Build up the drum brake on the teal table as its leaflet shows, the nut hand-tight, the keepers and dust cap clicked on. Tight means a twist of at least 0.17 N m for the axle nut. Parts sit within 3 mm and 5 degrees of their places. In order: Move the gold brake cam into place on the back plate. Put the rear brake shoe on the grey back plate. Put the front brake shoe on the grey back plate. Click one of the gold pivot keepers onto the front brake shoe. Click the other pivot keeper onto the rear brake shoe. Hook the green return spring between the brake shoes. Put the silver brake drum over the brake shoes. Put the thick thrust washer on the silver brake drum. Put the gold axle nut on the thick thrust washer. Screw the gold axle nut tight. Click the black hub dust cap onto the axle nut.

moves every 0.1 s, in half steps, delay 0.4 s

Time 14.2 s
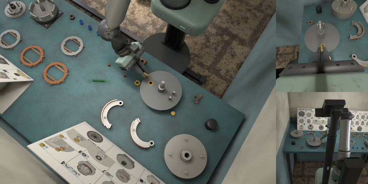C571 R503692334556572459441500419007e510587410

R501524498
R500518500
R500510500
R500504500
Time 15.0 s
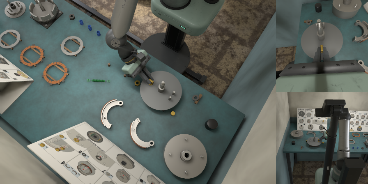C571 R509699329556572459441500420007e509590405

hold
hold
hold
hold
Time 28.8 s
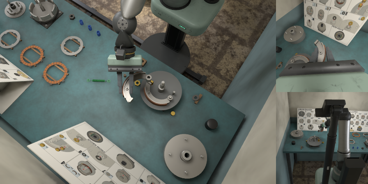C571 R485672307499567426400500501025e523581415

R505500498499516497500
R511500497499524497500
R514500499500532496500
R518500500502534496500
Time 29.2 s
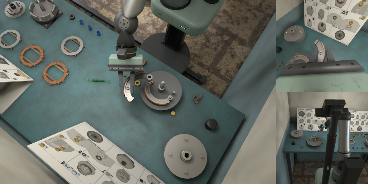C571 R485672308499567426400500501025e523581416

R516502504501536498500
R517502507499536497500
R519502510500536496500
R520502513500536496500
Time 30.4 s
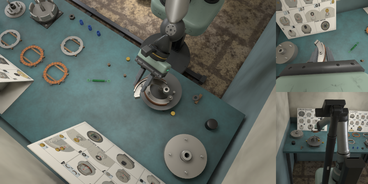C571 R497673313454569444427506568025e535578417

R541500538504536502500
R542498540505536503500
R545498542504536505500
R549498544504536505500
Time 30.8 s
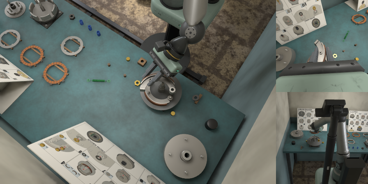C571 R504673320440569460449506586025e539578416

R549506544504536505500
R536540530503526504500
R520574518503514504500
R509572509502506501500
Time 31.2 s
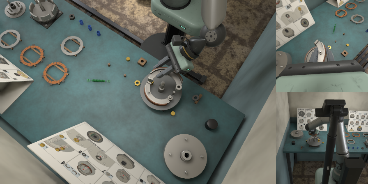C571 R514673329430569479474503597025e543579413

R504550502
R500528500
R501516498
hold
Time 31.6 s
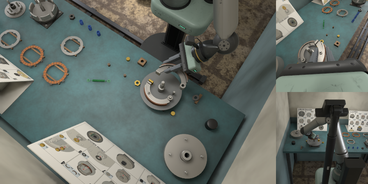C571 R522682336426567496494500600025e547583405

hold
hold
hold
hold
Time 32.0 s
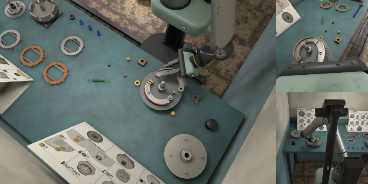C571 R522689336426567496494500600025e548586400

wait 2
R486502501500502500500
R474506502500504500500
R475512500
R484518500499502502500
R493522501
R498526499
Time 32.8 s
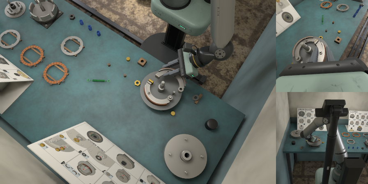C571 R521690336426567496495500600025e547586400

R500528500
R498526499501498498500
R498518499501496498500
R498510499
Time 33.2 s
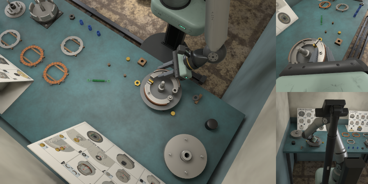C571 R517693337425566498497500600025e547588397

R499504497
hold
R500500500
hold
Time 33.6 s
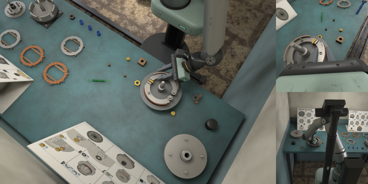C571 R517699336426567497495499600025e547590394

R500500500500500500511
hold
hold
hold
hold
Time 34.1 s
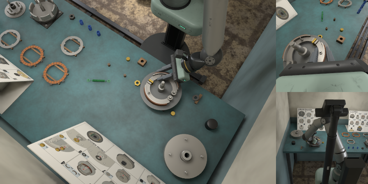C571 R517700336426567496495500600025e547590394

hold
R500484500
R496466503
R482454517
R462452534499500497500
R441464550500498496500
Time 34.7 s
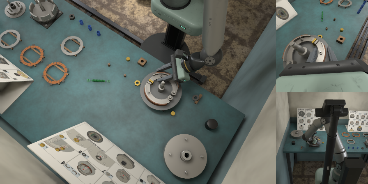C571 R517700336426567496495500600036e547590394

R427480561500498496500
R422496565500498496500
R424508566500498496496
R432528559500500496500
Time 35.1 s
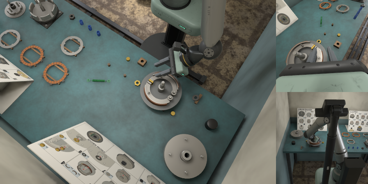C571 R512690340426567496494500600036e544584403

R442546549500500496500
R460546533
R478534520501500498500
R490522510
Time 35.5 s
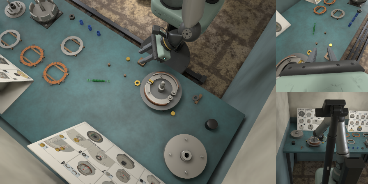C571 R496689354429570494492500600034e539578415

R494512506
hold
R500500500
hold
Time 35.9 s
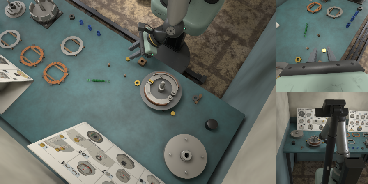C571 R486698362431572495492500600032e536580413

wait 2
R497498501
R496496503
R496498503
R497504501
hold
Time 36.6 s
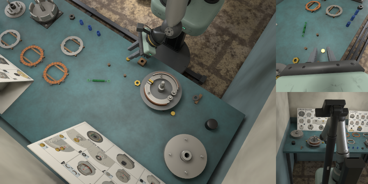C571 R486700363431572495492500600032e536580412

hold
hold
hold
hold
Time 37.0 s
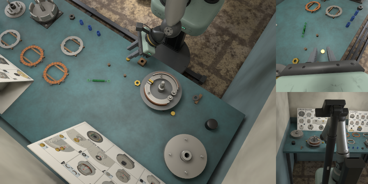C571 R485699363431572495492500600032e535580412

R500498500
R500496500500498500500
hold
R500502500
R500504500
hold
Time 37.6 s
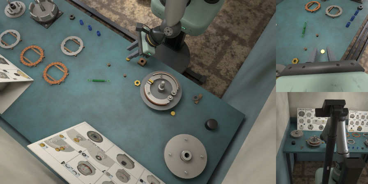C571 R485699363431572495492500600032e535580412

hold
hold
hold
R500498500
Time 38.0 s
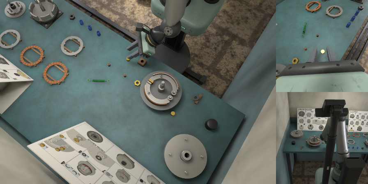C571 R485700363431572494491500600032e535580412

R500496500500502500500
R500498500
R500502500
R500504500
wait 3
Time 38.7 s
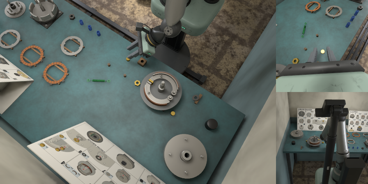C571 R485699363431572495492500600032e535580413

hold
R494510499
R487522500
R487534500
R489540499
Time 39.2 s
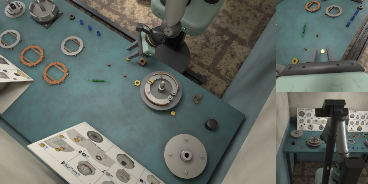C571 R485700363431572495492500600032e535580412

R494536499
R497526501
R500516500
R500510500
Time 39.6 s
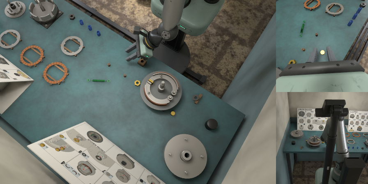C571 R483705363431572495492500600032e534582408

hold
hold
R500500500500500500468
hold
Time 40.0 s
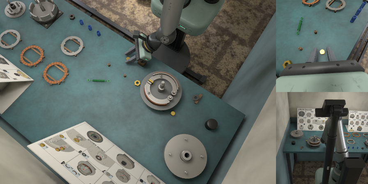C571 R482710363431572495492500600032e533586402

hold
hold
hold
hold
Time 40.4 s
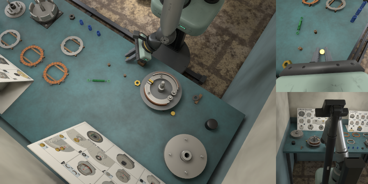C571 R482711363431572495492500600016e533586401

R500484500
R504466500500498500500
R524458497500496500500
R549460492500494500500
R574466489500492500500
R587472485500490500500
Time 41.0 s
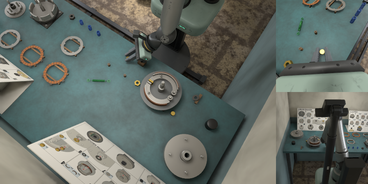C571 R482708363431572495492500600016e533585403

R591472474500488500500
R589468466500488500500
R582468457500488500500
R577468448500486500500
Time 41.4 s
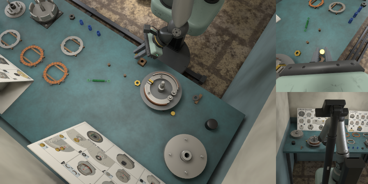C571 R495700361431572490487500599016e537580412

R573470439500486500500
R567472434500486500500
R560482425500486500500
R555490418500488500500
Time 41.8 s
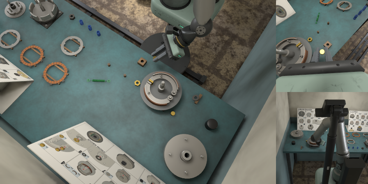C571 R514693353432572484477500597016e543578416

R544500413500488500500
R535508417498488499500
R522508437498490499500
R515504458
